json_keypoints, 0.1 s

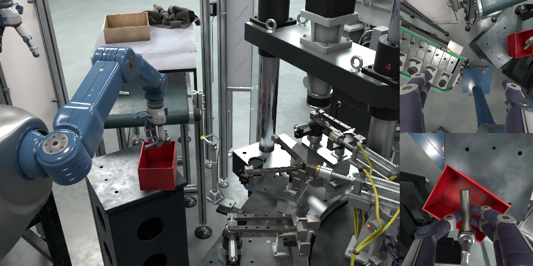R 653 -193 127, -7 4 -100, 61 79 -1, 12, tips 0 -16 145, 12 14 146, -12 12 146. L 548 225 487, 0 0 -100, 0 -100 0, 126, tips 0 75 145, 12 -74 147, -12 -74 147. Camera -598 -768 999, 81 26 -52, 29 -96 -4
{"right": {"points": [661.6, -198.0, 246.7, 643.6, -205.1, 127.2, 663.0, -180.1, 127.0], "thumb": [0.0, -15.8, 145.1], "index": [11.5, 14.2, 145.6], "middle": [-11.5, 11.8, 146.0]}, "left": {"points": [548.0, 224.8, 606.5, 547.6, 151.8, 486.5, 547.6, 297.9, 486.5], "thumb": [0.0, 75.2, 145.4], "index": [11.5, -74.1, 146.5], "middle": [-11.5, -74.1, 146.5]}}

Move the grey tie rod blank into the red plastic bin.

{"right": {"points": [661.3, -198.6, 239.1, 647.1, -201.2, 119.5, 659.4, -185.4, 119.4], "thumb": [0.0, 8.7, 132.5], "index": [11.5, -4.9, 137.2], "middle": [-11.5, -9.0, 136.0]}, "left": {"points": [547.4, 224.9, 606.8, 547.2, 151.8, 486.8, 547.2, 297.9, 486.8]}}
